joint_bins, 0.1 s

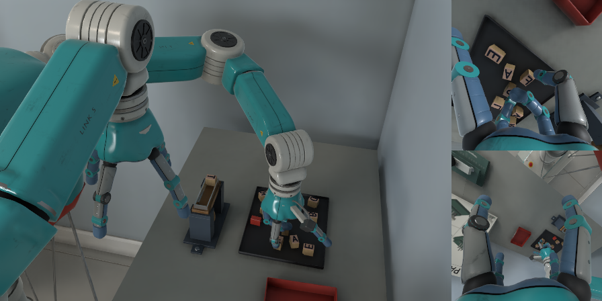R joints 102 10 -47 84 95 -115 6, 349 66 323, 0 0 -100, 0 100 0, 126, tips 0 -73 123, 72 0 123, 0 72 123, -72 0 123. L joints 62 67 -69 98 -97 77 -41, 468 348 35, 0 0 -100, 9 -100 0, 33, tips 0 23 123, 99 0 106, 0 -23 123, 17 0 87. Torso joints 404. Camera 644 -274 704, -35 73 -58, 90 44 0

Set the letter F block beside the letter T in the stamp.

128 128 128 128 128 128 128 255 128 128 128 128 128 128 128 128 128 128 128 128 127 127 128 127 127 127 128 67 128 128 128 128 128 128 128 128 128 128 128 128 128
